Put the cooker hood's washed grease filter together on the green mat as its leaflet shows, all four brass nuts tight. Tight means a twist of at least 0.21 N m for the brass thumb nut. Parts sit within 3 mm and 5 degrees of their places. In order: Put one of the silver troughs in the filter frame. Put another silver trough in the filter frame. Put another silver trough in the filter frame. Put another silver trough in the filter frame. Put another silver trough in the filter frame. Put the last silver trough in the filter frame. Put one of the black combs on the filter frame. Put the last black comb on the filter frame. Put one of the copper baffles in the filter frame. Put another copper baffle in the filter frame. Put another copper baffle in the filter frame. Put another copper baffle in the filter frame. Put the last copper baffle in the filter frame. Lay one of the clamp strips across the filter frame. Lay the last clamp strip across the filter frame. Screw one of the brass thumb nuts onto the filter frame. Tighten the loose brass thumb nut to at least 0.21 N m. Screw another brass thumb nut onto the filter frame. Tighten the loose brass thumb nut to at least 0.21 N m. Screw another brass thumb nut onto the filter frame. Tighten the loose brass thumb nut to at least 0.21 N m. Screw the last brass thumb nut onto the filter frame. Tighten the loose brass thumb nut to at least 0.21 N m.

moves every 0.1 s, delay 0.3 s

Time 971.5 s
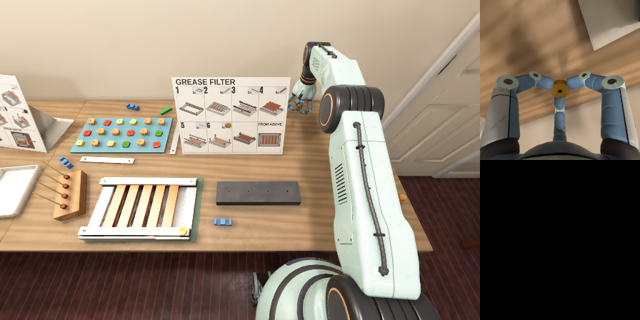C557 R562655422500600500447500585022t500481631i516509631m484509631e559575336 E500557

R522484461500478501500
R523481452500473501500
R518476446500470500500
R509474444499469500500
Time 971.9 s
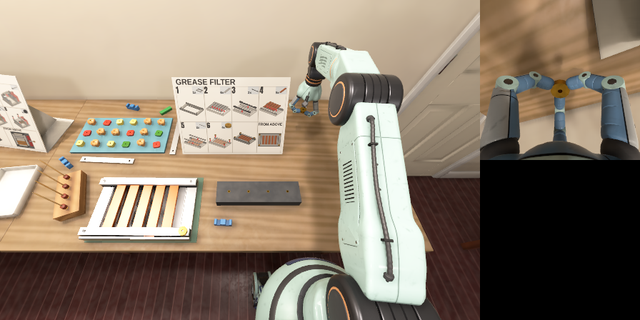C557 R567653415500600500435500576022t500481631i516509631m484509631e561566334 E500557

R496472445499469500500
R485473448499469500500
R473473454499469499500i491494495m508496496
R464474458499469499500
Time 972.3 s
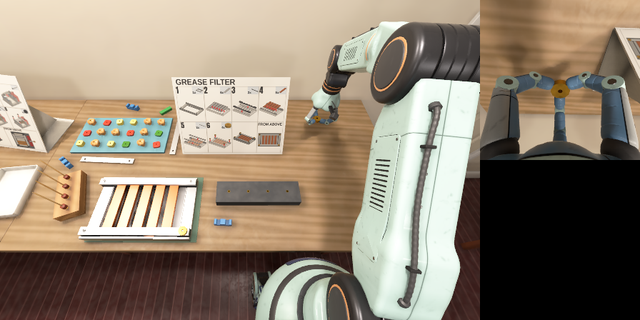C557 R573642392499600501408499540021t500481631i516509631m484509631e564539319 E500557

R458476462498470500500
R454479465498470501500
R449484468499469501500
R446490472499469500500
